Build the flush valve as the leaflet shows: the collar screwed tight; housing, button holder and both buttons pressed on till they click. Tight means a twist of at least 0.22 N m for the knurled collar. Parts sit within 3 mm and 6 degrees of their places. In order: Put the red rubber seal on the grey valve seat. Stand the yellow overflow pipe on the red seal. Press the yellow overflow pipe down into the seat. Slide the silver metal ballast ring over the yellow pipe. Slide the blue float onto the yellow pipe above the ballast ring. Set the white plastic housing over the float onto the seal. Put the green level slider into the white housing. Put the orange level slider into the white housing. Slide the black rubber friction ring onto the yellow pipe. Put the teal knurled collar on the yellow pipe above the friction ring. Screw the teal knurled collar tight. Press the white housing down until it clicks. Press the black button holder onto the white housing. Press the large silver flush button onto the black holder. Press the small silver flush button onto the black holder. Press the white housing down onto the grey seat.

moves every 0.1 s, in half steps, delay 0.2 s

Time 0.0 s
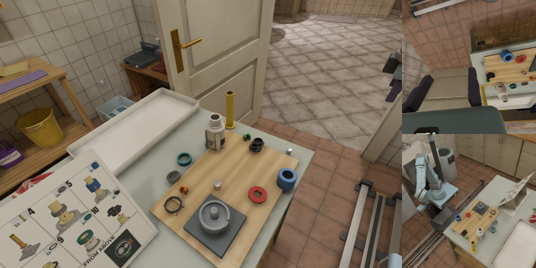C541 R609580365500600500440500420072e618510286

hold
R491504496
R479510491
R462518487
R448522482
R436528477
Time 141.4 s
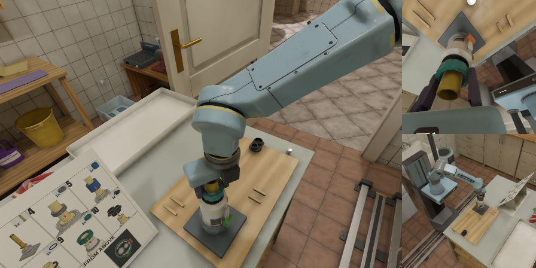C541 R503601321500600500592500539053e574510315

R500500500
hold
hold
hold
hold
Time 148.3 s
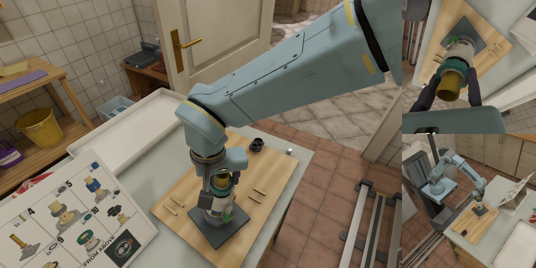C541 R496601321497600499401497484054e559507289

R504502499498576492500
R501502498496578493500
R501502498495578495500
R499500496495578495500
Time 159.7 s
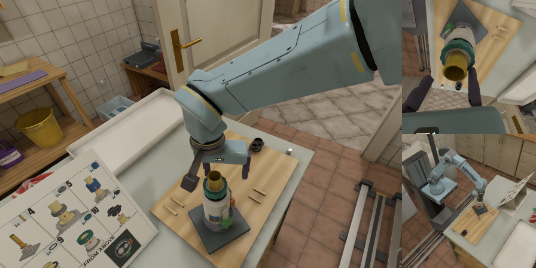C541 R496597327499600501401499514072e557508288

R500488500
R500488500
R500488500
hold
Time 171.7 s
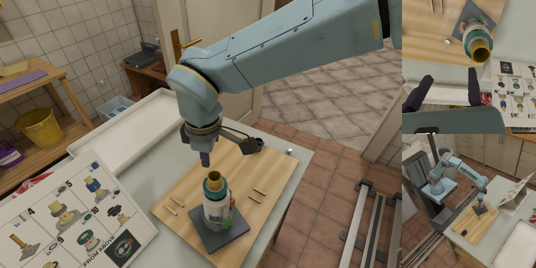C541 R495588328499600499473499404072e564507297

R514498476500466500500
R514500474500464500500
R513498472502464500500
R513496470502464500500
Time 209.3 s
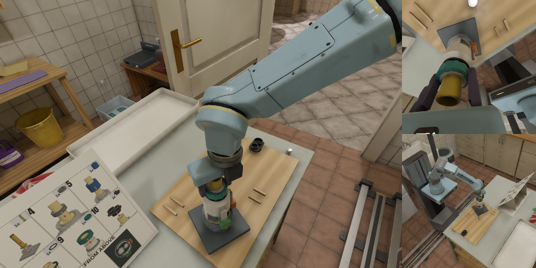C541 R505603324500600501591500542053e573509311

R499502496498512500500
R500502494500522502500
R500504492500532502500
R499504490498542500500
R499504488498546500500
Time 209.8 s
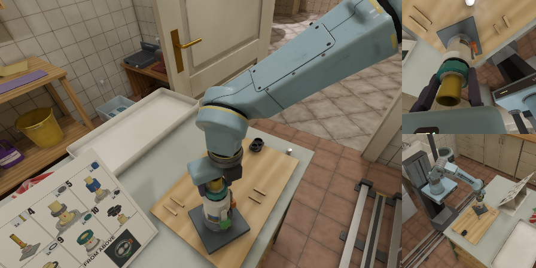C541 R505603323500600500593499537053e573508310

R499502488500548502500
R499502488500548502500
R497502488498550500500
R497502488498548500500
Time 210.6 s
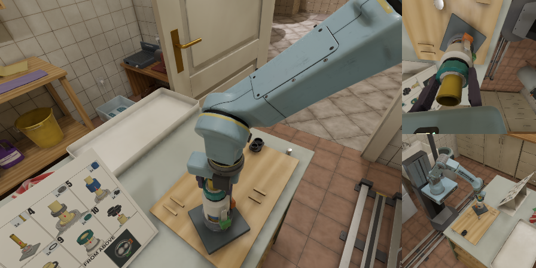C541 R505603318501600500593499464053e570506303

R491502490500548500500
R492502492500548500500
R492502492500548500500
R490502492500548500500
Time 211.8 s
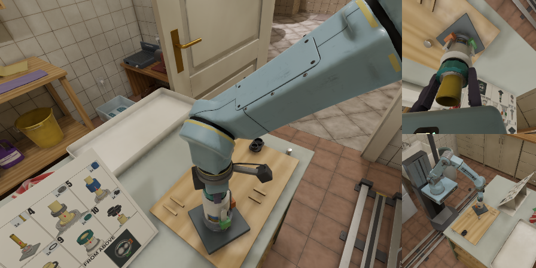C541 R499603314501600499509499400053e563506293

R488502501498548500500
R488504503500548500500
R488504503500548500500
R491504504498548500500
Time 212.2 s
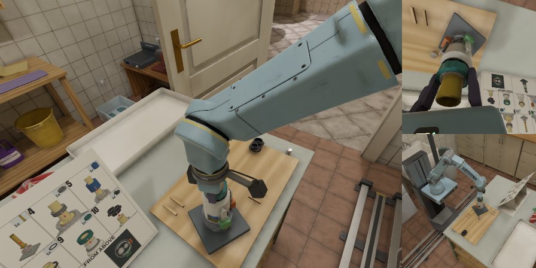C541 R497603314500600499473499404053e560507290

R489504507498546500500
R489504507498546500500
R491504506498548500500
R492504508498548500500
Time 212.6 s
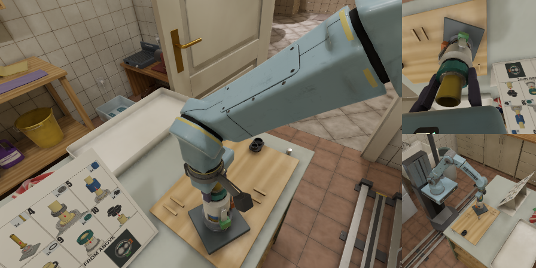C541 R495603315500600499440499420053e558508288

R492504508498548500500
R494504510498548500500
R496504509498548500500
R497504511498548500500
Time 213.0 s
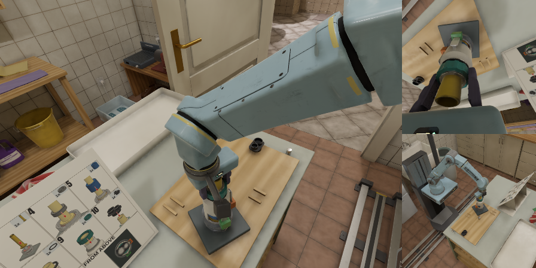C541 R493603317500600499415499447053e555509286

R497504511498548500500
R497504511498548500500
R499504511498548500500
R501504512498548500500
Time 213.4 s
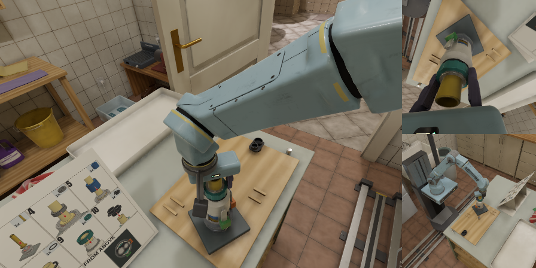C541 R492603319499600499402499481053e553510284

R501504512498548500500
R501504512500548500500
R503504512500548500500
R505502511500548500500
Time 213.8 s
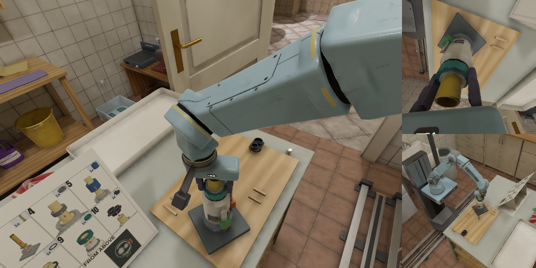C541 R492603322499600499402500518053e551512282

R505502511499548502500
R507502511499548502500
R506500509500548500500
R506500507500548500500
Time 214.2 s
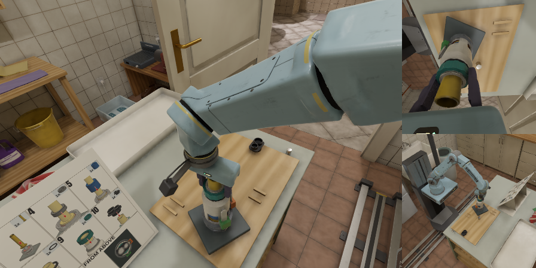C541 R493603324499600499415500553053e549512280

R506500507500546500500
R508500506500542500500
R508502506500540500500
R507502504500536500500
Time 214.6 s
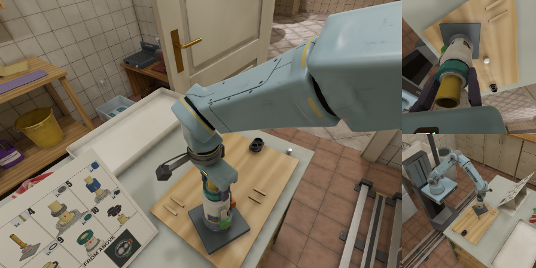C541 R494603326499600500436500577053e548513278

R507502502500532500500
R505502503498530500500
R505504503500530500500
R507504502500530500500
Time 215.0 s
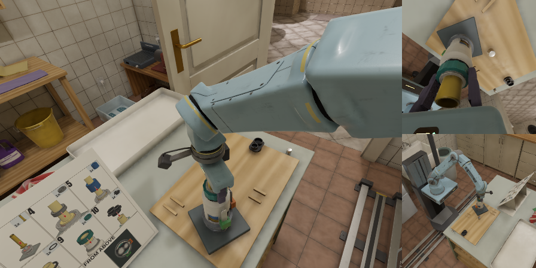C541 R496603327499600500464500593053e547514276

R507504502500530500500
R507504502500530500500
R507504502500530500500
R506504500500528500500
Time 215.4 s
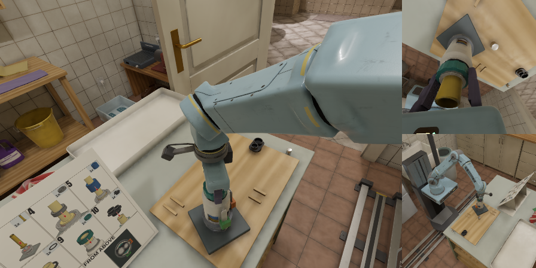C541 R498603327499600500486500599053e546514274

R504502501500524500500
R502502501500514500500
hold
hold
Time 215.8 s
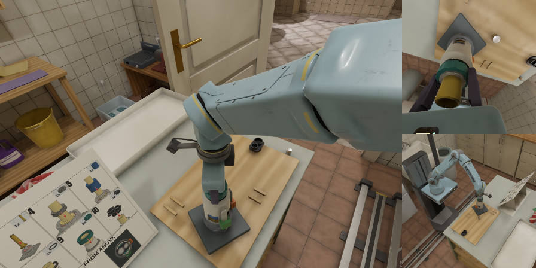C541 R499603327499600500505500600053e546514272

R500502502500500500514
R500500502
R499498504
R500496506500498500500
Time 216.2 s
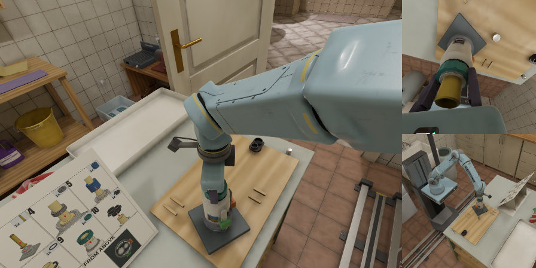C541 R499603328499600500509500600054e545515272

R500496508500492500500
R498496507500484500500
R493496504500470500500
R488498501500458500500
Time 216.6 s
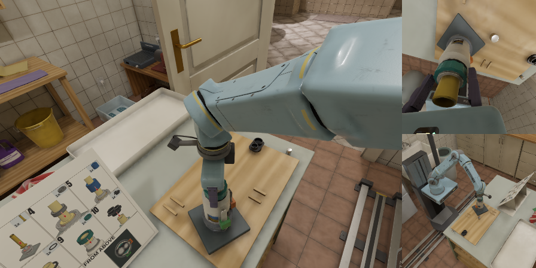C541 R499603329499600500508500600067e546515273

R485498498500450500500
R484498494500448500500
R486496493500446500500
R486496493500446500500
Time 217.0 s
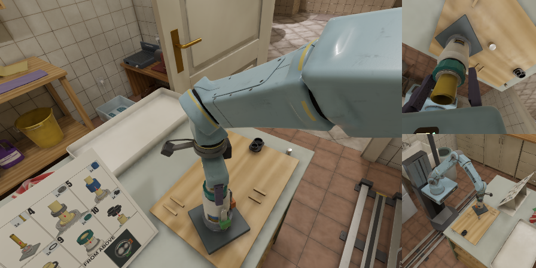C541 R497602329499600500477500597067e547514276

R488496493500446500500
R487496491500448500500
R487496489500446500500
R488496486500446500500
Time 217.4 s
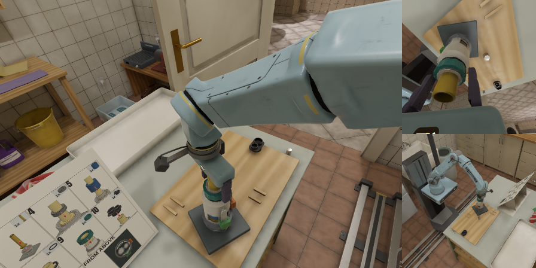C541 R494602328500600499440500580067e548513279

R490498486500446500500
R493498487500446502500
R495496487500446500500
R496496484500446500500
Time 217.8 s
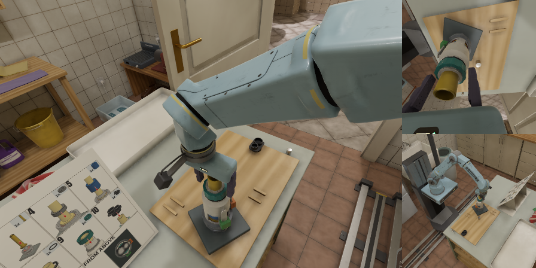C541 R491601325500600499413500549067e549513281

R496496484500446500500
R500496484500446500500
R502496483500446500500
R502498485500446500500
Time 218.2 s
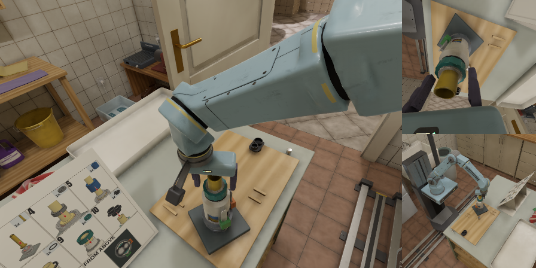C541 R490600322500600499400500510067e551511283

R503496487500446502500
R505496486500446502500
R508496483500446500500
R509496485502446500500
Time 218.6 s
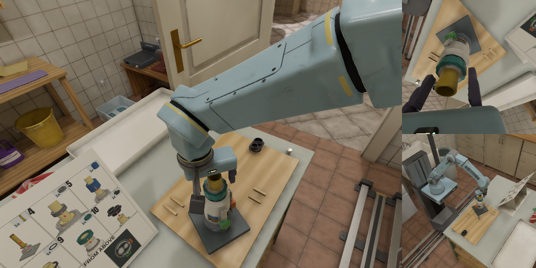C541 R491599318499600499405499469067e554509284

R510496489502446500500
R512498489500446500500
R510500491500446500500
R512500491500446500500
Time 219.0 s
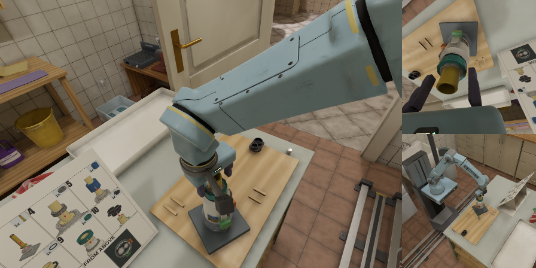C541 R492598316499600500423499437067e558507285

R514500490500446500500
R515500492500446500500
R516502496500448500500
R516502498500446500500
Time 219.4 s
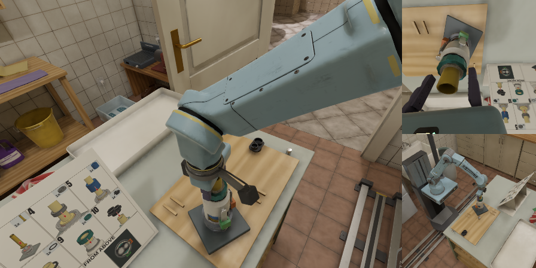C541 R495598313500600500455499411067e561505288

R516500498500444500500
R514498498500444500500
R515498500500446500500
R517500502500446500500
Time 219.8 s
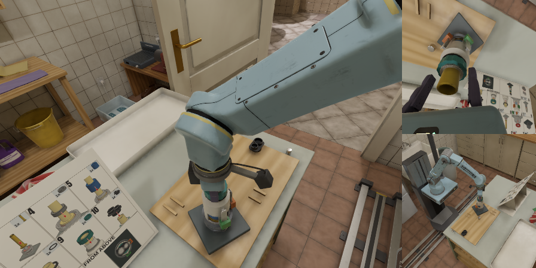C541 R498599312500600499495499400067e564504290

R516500506500446502500
R514500507500446500500
R514500507500446500500
R513500509500446500500
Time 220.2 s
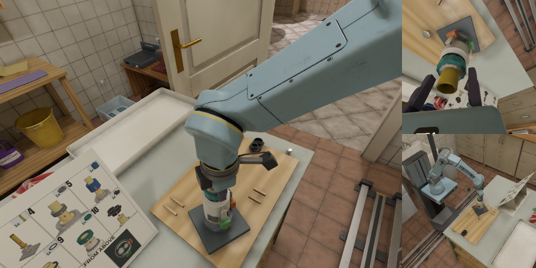C541 R502598313499600500541500409067e568503293

R512500514500446500500
R509502512500446500500
R509502512500446500500
R509502512500446500500
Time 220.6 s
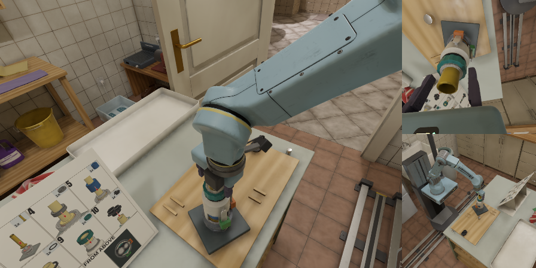C541 R505598315500600500571500429067e571502297

R508500515500446500500
R506500515500450500500
R499500513500460502500
R494500508500472500500
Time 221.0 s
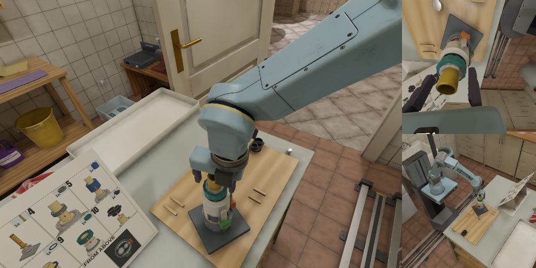C541 R507599318500600500595500469067e573503301

R495500503500486500500
hold
hold
hold
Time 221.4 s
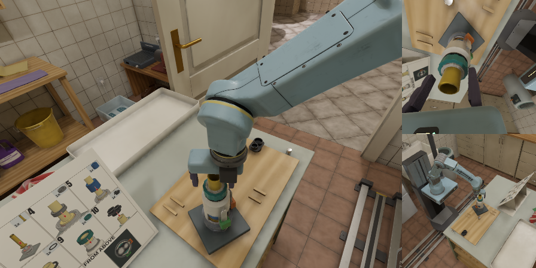C541 R506599320500600500600500491067e574504303

hold
R502502501
R504506501
R504512501
R502516500
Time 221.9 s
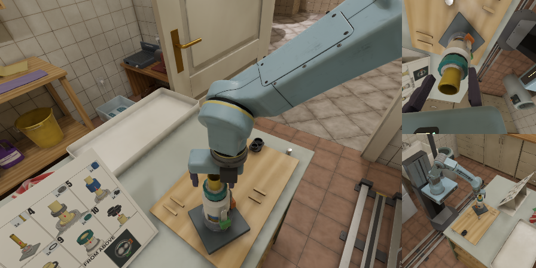C541 R507599320499600500600501491067e574504304

R498516500500500498500
R498512500
R498510500
R498506500
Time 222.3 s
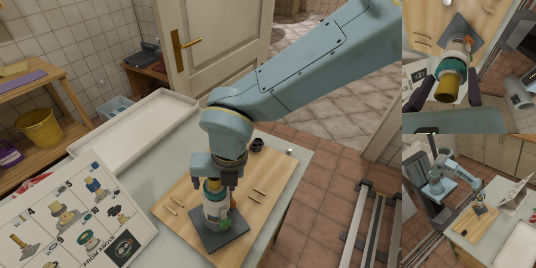C541 R507602320500600500600500491067e573505305

hold
hold
hold
hold
hold
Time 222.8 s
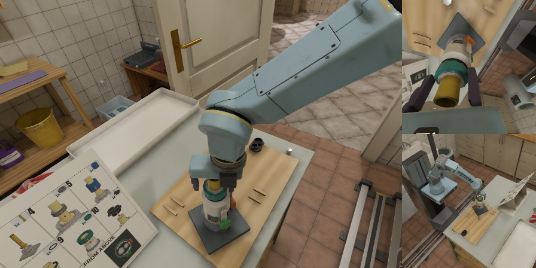C541 R506603320500600500600500491067e572506305

R498502500500500500460
R498502500502500501460
R498502500502500501460
R498500499500500500460
R498500500500500500490
R498500500500500500490
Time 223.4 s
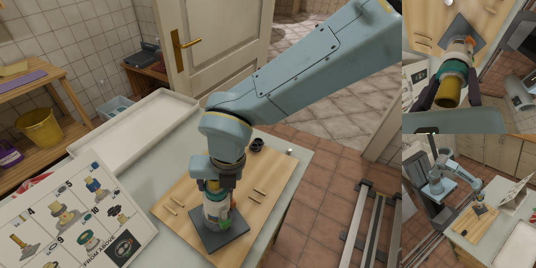C541 R506603320500600501600500491054e571506305

R500500500500500500490
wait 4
R500498500
hold
R500496500
R500496500
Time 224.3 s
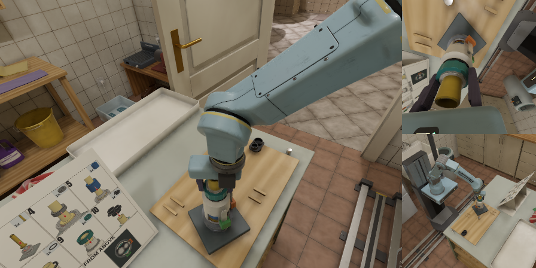C541 R506603320500600500600500491053e571506305

hold
hold
hold
hold
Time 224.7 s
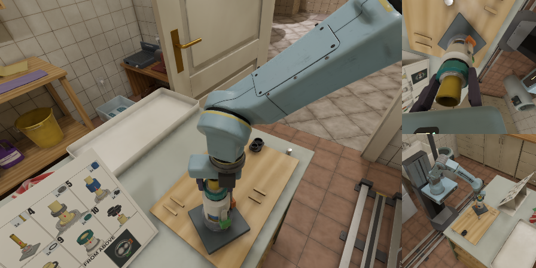C541 R506603320500600500600500491053e571506305

hold
R500500500
R500502502
R500504502
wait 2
R500502500500504500500
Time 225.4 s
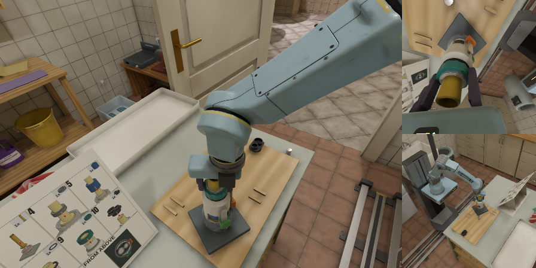C541 R506603320500600500600500491053e571506305

R500502498500510500500
R499500496500516500500
R499500494500522502500
R499500494500526502500
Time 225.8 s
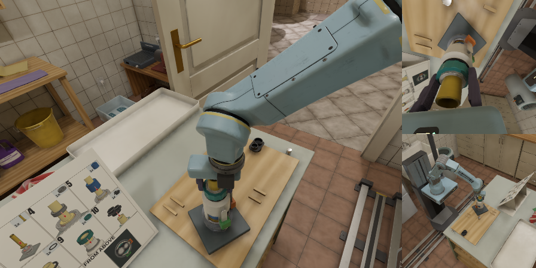C541 R506603320500600500599500488053e571506305

R499502494500528502500
R499502494500528502500
R499502494500528502500
R499502494500528502500
